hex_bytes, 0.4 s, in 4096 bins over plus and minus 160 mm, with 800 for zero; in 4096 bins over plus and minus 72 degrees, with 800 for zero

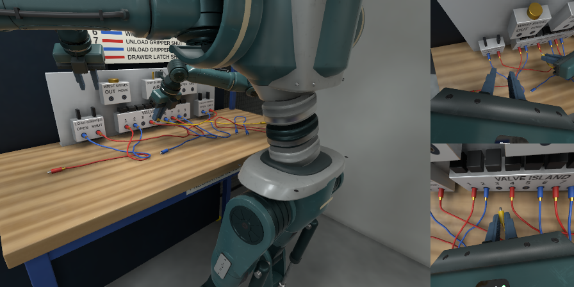R -215 259 897, -44 85 29, 56 1 83, 11. L -364 117 719, -16 83 53, 96 0 28, 26. Base. Camera 345, 1 38 93, 100 -3 0

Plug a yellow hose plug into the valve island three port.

8C378CA3875283E909FFF800800800800800800C3A800800800
